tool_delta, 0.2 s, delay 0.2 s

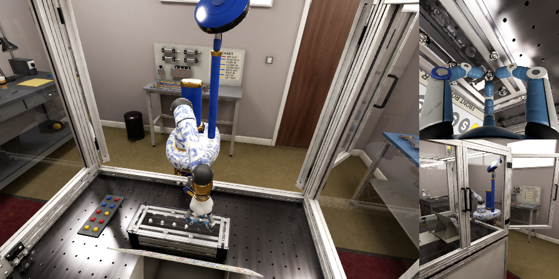R 0 743 560, 0 100 0, 95 0 30, 26, tips 0 -21 132, 18 11 132, -18 10 132. Base. Camera 1682, 3 52 85, 100 -5 0

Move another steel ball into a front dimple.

R495474479500500498501t500500501i500500500m499501500 B500500500
